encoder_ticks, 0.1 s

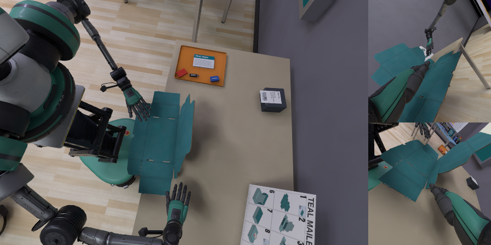R joints 55 36 -44 49 88 -82 -93, 559 -299 857, 6 -7 -100, 1 100 -7, 28, tips 56 104 74, 27 141 101, 4 153 102, -18 144 98, -39 121 88. L joints -34 61 -22 125 17 4 11, 278 129 815, 34 -38 -86, -60 62 -51, 27, tips 56 -104 75, 26 -140 102, 4 -152 103, -17 -142 101, -40 -123 85. Torso joints 318. Base. Camera 538 -208 1756, -1 33 -94, 98 17 5
2677,2461,1548,2607,3045,1119,993,28,56,104,74,27,141,101,4,153,102,-18,144,98,-39,121,88,1661,2737,1802,3465,2245,2098,2178,27,56,-104,75,26,-140,102,4,-152,103,-17,-142,101,-40,-123,85,318,0,0,2048

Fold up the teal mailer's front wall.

2612,2525,1580,2753,3095,1074,1053,28,56,104,74,27,142,98,4,153,102,-18,144,98,-40,123,85,1553,2738,1870,3489,2235,2170,2156,28,56,-104,75,27,-142,98,4,-154,102,-18,-145,97,-40,-123,85,318,0,0,2048
